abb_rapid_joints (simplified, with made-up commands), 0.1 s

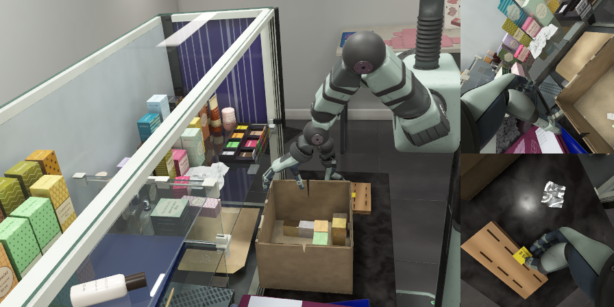R joints 65 46 67 90 58 9 -47, 289 -267 52, -76 -1 -65, 65 0 -76, 14, tips 13 26 104, 17 51 105, 4 54 105, -10 54 103. L joints 152 27 14 138 26 22 -9, 436 225 368, 1 1 -100, -100 -1 -1, 81, tips 13 10 103, 18 -89 104, 3 -89 105, -11 -90 102. Torso joints 824. Base. Camera 221 1354 1093, 27 -84 -46, -96 -25 -11
T_ROB_R: MoveAbsJ [64.7,45.7,66.6,89.7,57.8,9.0,-46.6], v10, fine, tool0;
T_ROB_R: g_MoveTo 13.8;
T_ROB_R: Set_thumb [12.7,26.4,103.6];
T_ROB_R: Set_index [17.2,51.5,104.8];
T_ROB_R: Set_middle [3.6,54.0,104.8];
T_ROB_R: Set_ring [-10.4,54.5,102.5];
T_ROB_L: MoveAbsJ [152.2,27.0,13.6,137.6,25.8,21.7,-9.0], v10, fine, tool0;
T_ROB_L: g_MoveTo 80.6;
T_ROB_L: Set_thumb [12.6,10.3,103.3];
T_ROB_L: Set_index [17.8,-89.0,104.3];
T_ROB_L: Set_middle [3.4,-89.5,105.3];
T_ROB_L: Set_ring [-10.6,-90.1,102.1];
Set_torso [824.4];
Set_base [0.0,0.0,0.0];

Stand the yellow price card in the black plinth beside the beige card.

T_ROB_R: MoveAbsJ [64.7,45.7,66.6,89.7,57.7,9.1,-46.6], v10, fine, tool0;
T_ROB_R: g_MoveTo 16.5;
T_ROB_R: Set_thumb [12.6,24.6,105.2];
T_ROB_R: Set_index [17.3,54.1,105.3];
T_ROB_R: Set_middle [3.6,54.3,105.1];
T_ROB_R: Set_ring [-10.4,55.0,102.5];
T_ROB_L: MoveAbsJ [152.2,26.9,13.6,137.5,25.8,21.6,-9.0], v10, fine, tool0;
Set_base [0.2,-0.2,0.0];
